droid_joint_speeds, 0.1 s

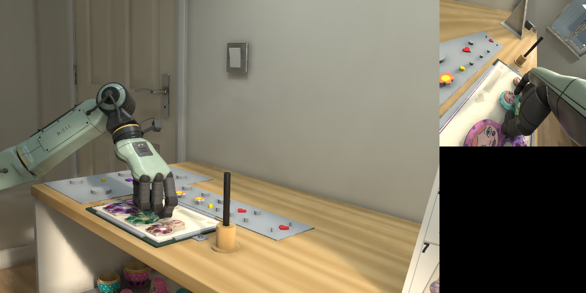R joints 49 22 103 -33 -103 48, 372 -494 811, 0 0 -100, -37 -93 0, 28, tips 22 24 129, 22 88 130, 8 52 89, -13 48 79. Torso joints 525. Camera -414 -1090 1140, 86 48 -18, 49 -87 3

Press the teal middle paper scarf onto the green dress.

[0.00, 0.00, 0.00, 0.00, 0.00, 0.00, 0.77, -0.001, 0.012, 0.001, 0.000, -0.012, 0.000, 0.000, 0.000, 0.000, 0.000, 0.000, 0.000, 0.000]
